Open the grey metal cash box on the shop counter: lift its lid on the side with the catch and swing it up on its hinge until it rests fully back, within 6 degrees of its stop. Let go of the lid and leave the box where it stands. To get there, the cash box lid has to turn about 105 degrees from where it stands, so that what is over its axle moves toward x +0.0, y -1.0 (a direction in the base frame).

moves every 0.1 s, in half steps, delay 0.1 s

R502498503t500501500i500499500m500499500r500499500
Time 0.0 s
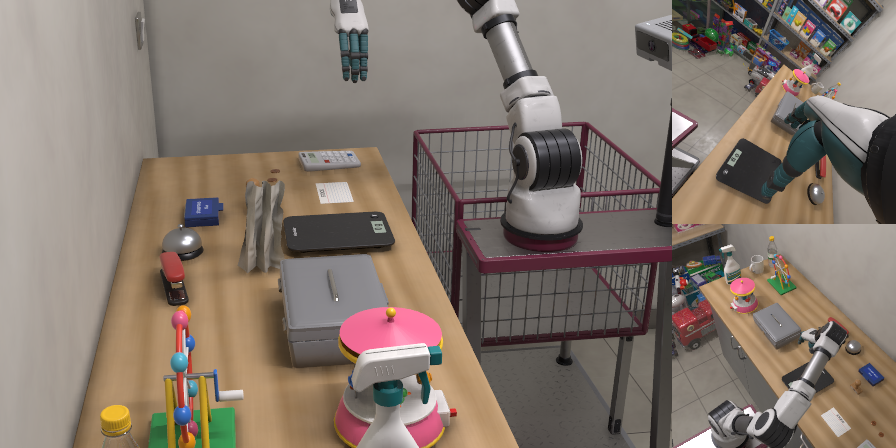C524 R507611695500600500511500401096t515488623i521606624m504606625r487607622e580584768

R506502488504506502500t500511501i500488501m500488500r500488500
R513510465511514507500i500487501
R518514442516520510500t500515501i500487500m500488500r500489500
R521516430517526515500t500512500i500490500m500488500r500489500
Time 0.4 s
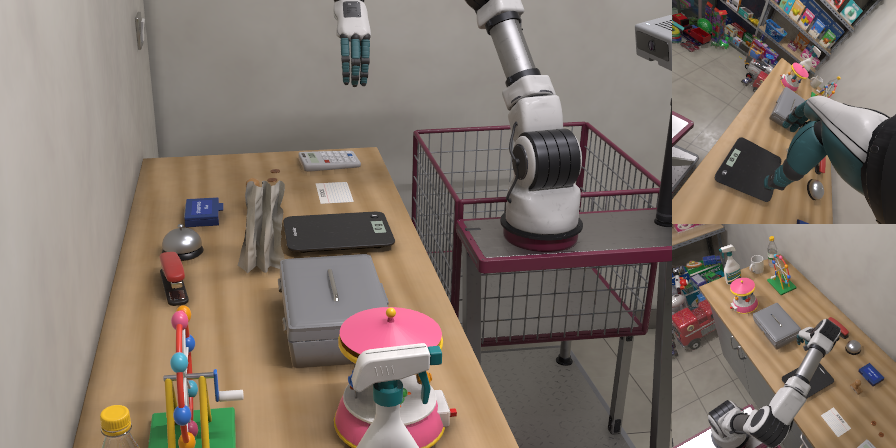C524 R508612690497600505504506400081t515498624i521593625m504595625r487596622e583581765

R520518428516528518500t500508501i500496501m500498500r500493500
R520518428516530518500t501522499i500488500m500493500r500494500
R516518426514532517500t500506500i500496500m500498500
R513520426512532519500t501519497i500488499m500492499
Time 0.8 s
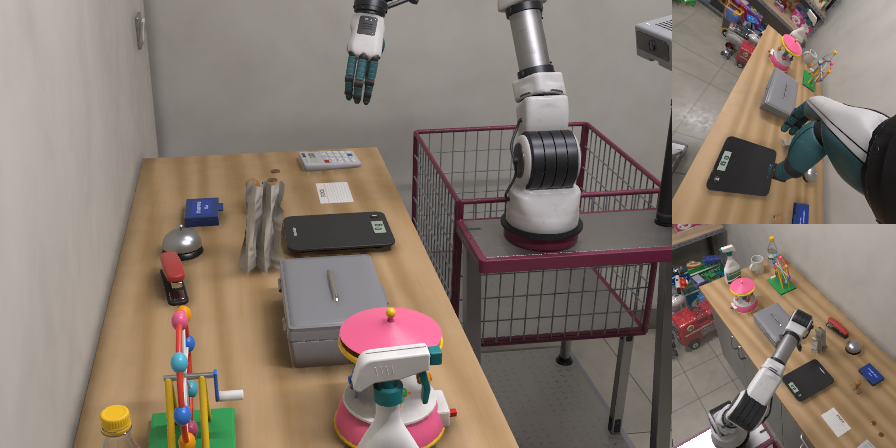C524 R512617675489597520482517403054t515516625i521582626m504587625r488587622e594569751

R512524422512532519500t499490500i500504500m500499500
R512528417509532518500
R509534414505532519500i500507500
R508540410502532519500t500495500
